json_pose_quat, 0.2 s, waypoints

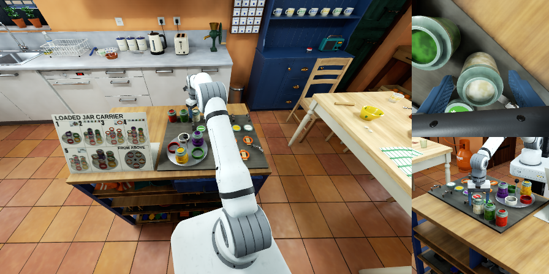R 773 -38 69, 0 0 -100, 52 -85 0, 76. Camera 0 127 686, 65 -20 -73, -29 -96 0
{"arm": {"position": [0.773, -0.038, 0.069], "rotation": [0.001, 0.962, 0.272, 0.002], "gripper": 0.076}}

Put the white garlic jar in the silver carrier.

{"arm": {"gripper": 0.047}}
